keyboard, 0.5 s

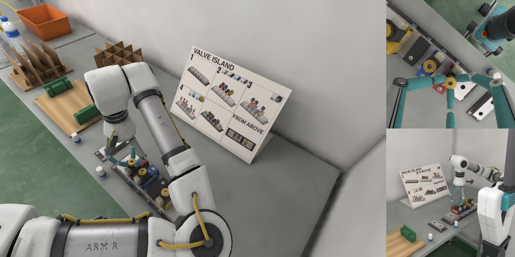R -179 585 374, 0 100 0, -86 0 51, 20, tips 0 -17 199, 14 8 200, -14 8 199. Base. Camera 696, 2 75 66, 100 -2 0

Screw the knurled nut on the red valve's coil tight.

> f1 z12 thumb 0 -14 2 index 17 8 4 middle -15 10 4
